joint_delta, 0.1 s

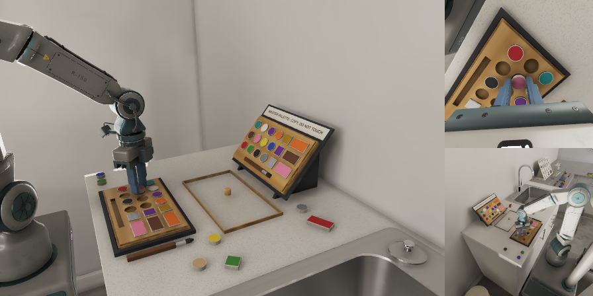R joints -53 -7 -48 133 -7 51 53, 365 6 38, 0 0 -100, 70 71 0, 27. Torso joints 430. Base. Camera 248 -815 447, 38 85 -36, 91 -42 -4

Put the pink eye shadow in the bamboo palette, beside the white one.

R500501499501501498499497 B500500500
